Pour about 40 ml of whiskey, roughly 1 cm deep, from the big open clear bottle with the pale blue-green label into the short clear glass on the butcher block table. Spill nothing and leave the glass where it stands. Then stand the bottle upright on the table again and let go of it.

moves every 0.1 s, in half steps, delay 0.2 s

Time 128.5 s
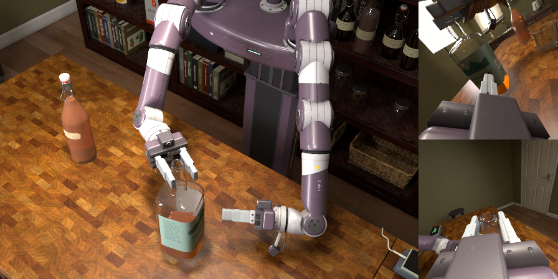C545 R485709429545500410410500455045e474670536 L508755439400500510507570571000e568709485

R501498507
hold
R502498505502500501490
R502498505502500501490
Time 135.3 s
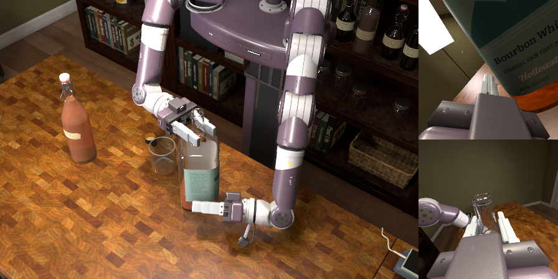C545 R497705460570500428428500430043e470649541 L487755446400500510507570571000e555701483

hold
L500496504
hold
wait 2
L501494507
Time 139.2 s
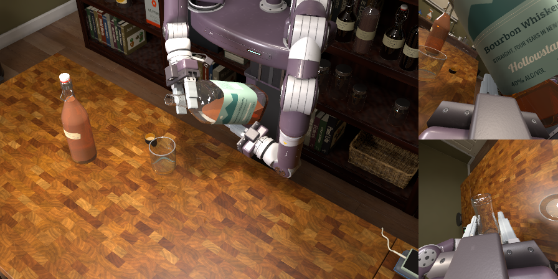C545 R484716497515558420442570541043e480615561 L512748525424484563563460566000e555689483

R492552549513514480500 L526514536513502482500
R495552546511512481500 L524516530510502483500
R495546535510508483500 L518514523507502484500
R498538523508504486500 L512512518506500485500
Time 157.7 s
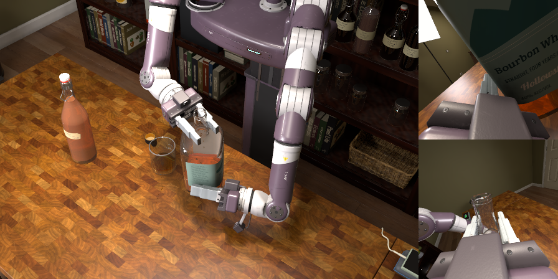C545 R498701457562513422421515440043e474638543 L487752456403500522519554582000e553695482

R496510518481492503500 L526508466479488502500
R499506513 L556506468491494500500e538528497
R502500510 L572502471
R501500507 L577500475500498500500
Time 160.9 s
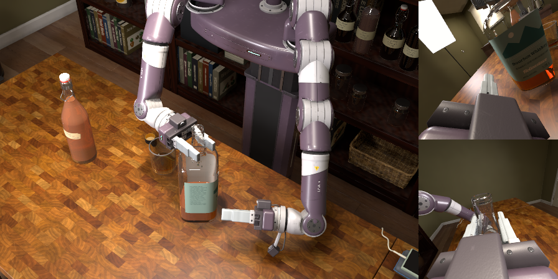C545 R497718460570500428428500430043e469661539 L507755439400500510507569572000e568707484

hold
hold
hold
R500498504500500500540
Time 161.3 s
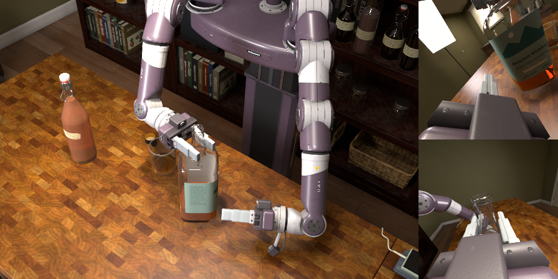C545 R497718460570500428428500430043e469661539 L507755439400500510507569572000e568707484

R500498504500500500540
R500498504500500500540
R500500504500500500512
hold
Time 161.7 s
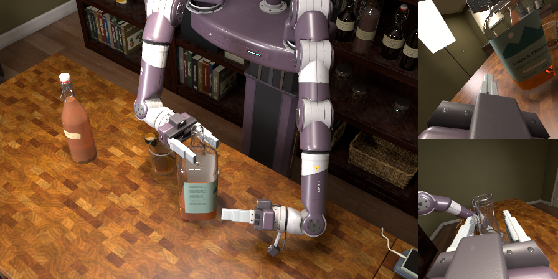C545 R497718460570500428428500430067e469661539 L507755439400500510507569572000e568707484

hold
R493500510 L501494503
R482502525 L505490504
R466500542 L509488504
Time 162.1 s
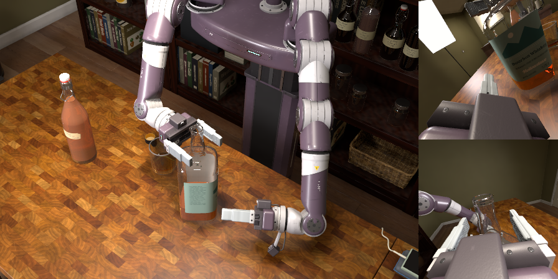C545 R497718460570500428428500430094e469661539 L507755439400500510507569572000e567707484

R447494560 L514486502
R437484568 L517484501
R438470566 L519484502
R448462558 L519486502
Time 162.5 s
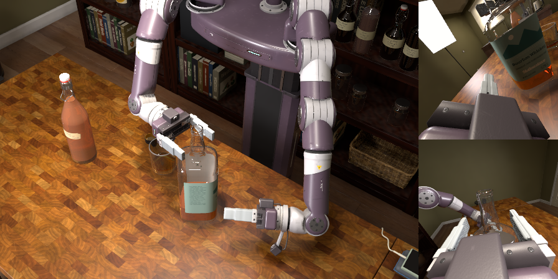C545 R491718468569500428428500431094e464659542 L509753439400500510507569572000e569705483

R463464543 L516490503
R478472530 L510492502
R491486516 L505494502
R498494505498498499500
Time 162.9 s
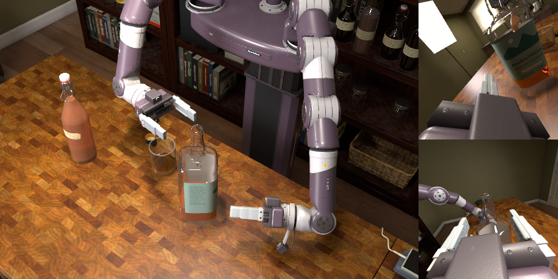C545 R479712479569500428428500431094e456651549 L513751439400500510507569572000e571702481

hold
L498496504
hold
hold
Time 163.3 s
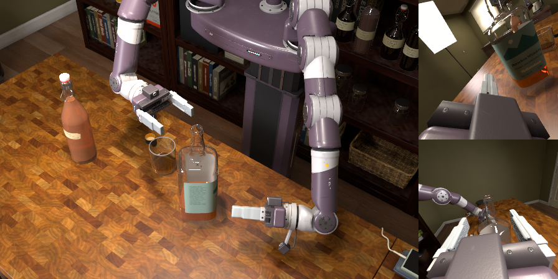C545 R478710480570500428428500430094e455650550 L514751439400500510507569572000e571702481

R500498504
hold
hold
hold
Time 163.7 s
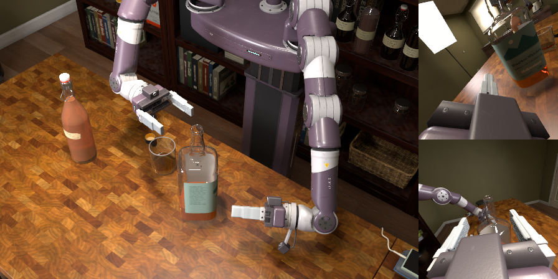C545 R478710481570500428428500430094e455650550 L514751439400500510507569572000e571701481

hold
hold
hold
hold
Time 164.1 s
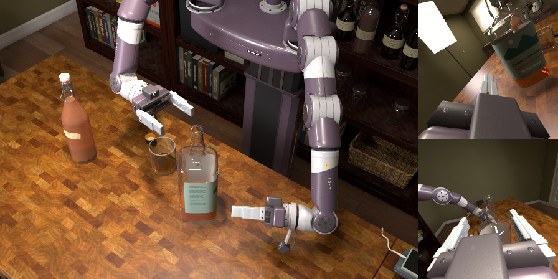C545 R478710481570500428428500430094e455650550 L514751439400500510507569572000e571701481

hold
hold
hold
hold
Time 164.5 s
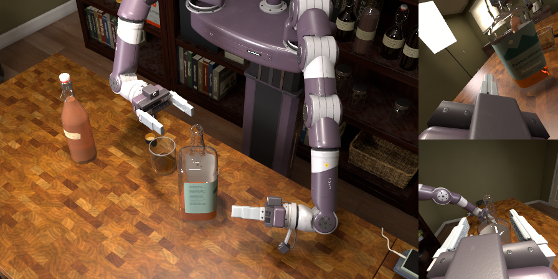C545 R478710481570500428428500430094e455650550 L514751439400500510507569572000e571701481

hold
hold
hold
hold
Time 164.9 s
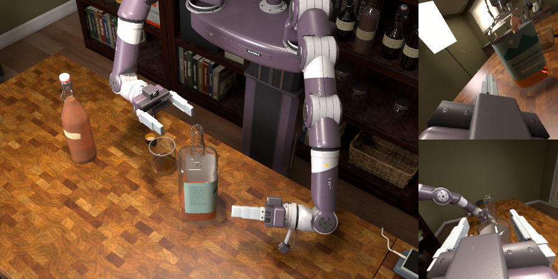C545 R478710481570500428428500430094e455650550 L514751439400500510507569572000e571701481

done
